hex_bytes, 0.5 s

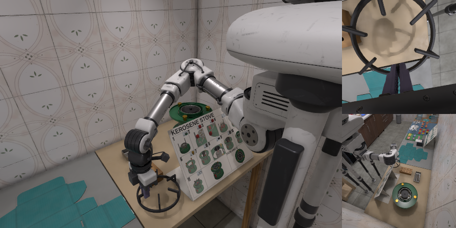R -118 559 483, -1 100 0, 60 0 -80, 5. Base. Camera 671, -2 45 89, 100 5 0

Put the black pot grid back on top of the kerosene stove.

7C15C6501800800800FFC800800800
